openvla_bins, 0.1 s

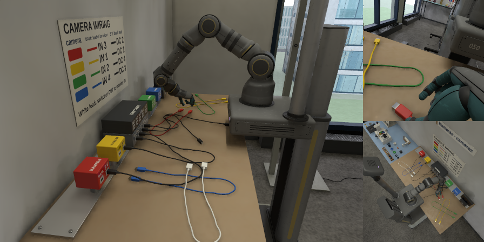R 32 -85 1277, 12 59 79, 97 11 -23, 20, tips 13 17 105, 13 61 105, 6 37 62. Base. Camera 495, 1 -91 -41

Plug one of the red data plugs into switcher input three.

130 133 132 128 134 131 63 128 128 128 128 128 128 128 128 128 128 128 128
